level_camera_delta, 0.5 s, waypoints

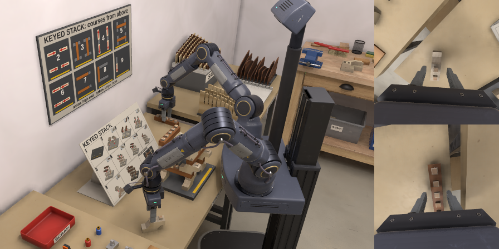R -52 1066 1844, 0 100 0, 47 0 88, 50. L -74 1022 1033, 0 100 0, -29 0 96, 52. Base. Camera 1105, 3 52 86, 100 -6 0

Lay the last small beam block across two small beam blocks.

R500519500 L500500500 B500500500
